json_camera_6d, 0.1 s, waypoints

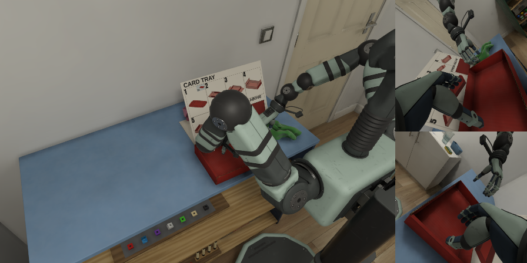R 283 4 1135, -2 72 69, -90 29 -33, 43, tips 12 12 105, 18 67 105, 3 68 105, -11 68 102. L 122 42 1039, 11 52 85, -45 78 -43, 81, tips 13 9 103, 18 -88 105, 4 -88 105, -10 -88 102. Base. Camera 911, 0 -71 -71
{"right": {"position": [0.283, 0.004, 1.135], "rotation": [0.436, 0.630, -0.642, -0.900, 0.289, -0.327], "gripper": 0.043, "thumb": [0.012, 0.012, 0.105], "index": [0.018, 0.067, 0.105], "middle": [0.003, 0.068, 0.105], "ring": [-0.011, 0.068, 0.102]}, "left": {"position": [0.122, 0.042, 1.039], "rotation": [0.886, 0.335, -0.320, -0.451, 0.784, -0.426], "gripper": 0.081, "thumb": [0.013, 0.009, 0.103], "index": [0.018, -0.088, 0.105], "middle": [0.004, -0.088, 0.105], "ring": [-0.010, -0.088, 0.102]}, "base": [0.000, 0.000, 0.000]}

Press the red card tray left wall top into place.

{"right": {"position": [0.263, 0.019, 1.120], "rotation": [0.427, 0.615, -0.663, -0.902, 0.242, -0.356], "gripper": 0.050, "thumb": [0.012, 0.009, 0.105], "index": [0.018, 0.069, 0.105], "middle": [0.003, 0.070, 0.105], "ring": [-0.011, 0.070, 0.102]}, "left": {"position": [0.102, 0.056, 1.039], "rotation": [0.847, 0.389, -0.362, -0.521, 0.740, -0.425], "gripper": 0.073, "thumb": [0.013, 0.002, 0.104], "index": [0.018, -0.081, 0.105], "middle": [0.004, -0.083, 0.105], "ring": [-0.010, -0.083, 0.102]}, "base": [0.000, 0.000, 0.000]}
